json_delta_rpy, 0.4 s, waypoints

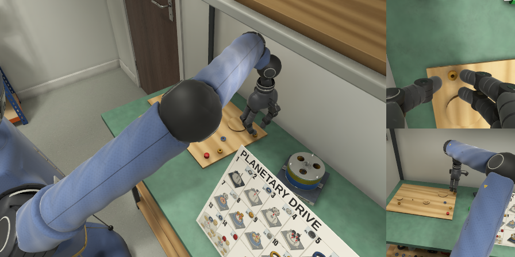R 880 -180 67, 0 0 -100, -99 13 0, 26, tips 0 -25 177, 15 23 178, -15 23 178. Base. Camera 293 -747 844, 34 62 -71, 87 -49 -2

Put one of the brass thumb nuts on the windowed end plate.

{"arm": {"position": {"x": -0.4, "y": -0.1, "z": -39.0}, "rotation": {"roll": 0.0, "pitch": 0.1, "yaw": -0.1}, "thumb": {"thumb_x": 0.0, "thumb_y": -0.2, "thumb_z": -0.2}, "index": {"index_x": 0.0, "index_y": 0.4, "index_z": 0.1}, "middle": {"middle_x": 0.0, "middle_y": 0.4, "middle_z": 0.1}}}
